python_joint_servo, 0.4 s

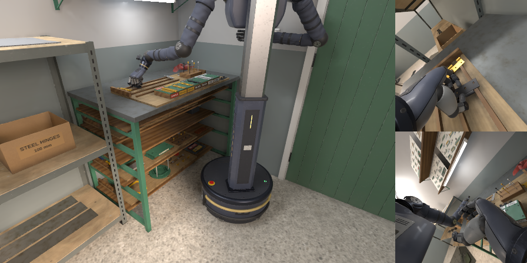R joints 6 45 -43 122 129 -50 3, 235 -7 1221, -75 66 9, 66 75 -1, 45, tips 15 17 124, 21 77 125, 4 77 125, -12 78 122, -27 80 109. L joints -9 25 41 69 -12 -76 96, 193 697 878, 6 5 -100, 68 -73 0, 10, tips 18 -29 107, 18 -64 108, 6 -44 65, -10 -41 58, -21 -41 53. Torso joints 935. Base. Camera -1298 386 1314, 88 -6 -46, -6 -100 1
right.servo_j([0.107, 0.787, -0.754, 2.133, 2.258, -0.870, 0.050])
right.gripper.move(0.045)
right.move_thumb(0.015, 0.017, 0.124)
right.move_index(0.021, 0.077, 0.125)
right.move_middle(0.004, 0.077, 0.125)
right.move_ring(-0.012, 0.078, 0.122)
right.move_little(-0.027, 0.080, 0.109)
left.servo_j([-0.161, 0.436, 0.722, 1.205, -0.218, -1.328, 1.682])
left.gripper.move(0.010)
left.move_thumb(0.018, -0.029, 0.107)
left.move_index(0.018, -0.064, 0.108)
left.move_middle(0.006, -0.044, 0.065)
left.move_ring(-0.010, -0.041, 0.058)
left.move_little(-0.021, -0.041, 0.053)
torso.move(0.935)
base.move(0.000, 0.000, 0.000)

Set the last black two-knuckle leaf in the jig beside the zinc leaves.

right.servo_j([0.106, 0.788, -0.753, 2.134, 2.259, -0.870, 0.050])
right.move_thumb(0.015, 0.016, 0.124)
right.move_index(0.021, 0.078, 0.126)
right.move_middle(0.004, 0.076, 0.125)
right.move_ring(-0.012, 0.077, 0.122)
left.servo_j([-0.205, 0.427, 0.731, 1.318, -0.192, -1.379, 1.621])
left.gripper.move(0.000)
left.move_thumb(0.018, -0.036, 0.104)
left.move_index(0.019, -0.055, 0.105)
left.move_middle(0.006, -0.045, 0.063)
left.move_ring(-0.011, -0.042, 0.057)
left.move_little(-0.021, -0.042, 0.052)
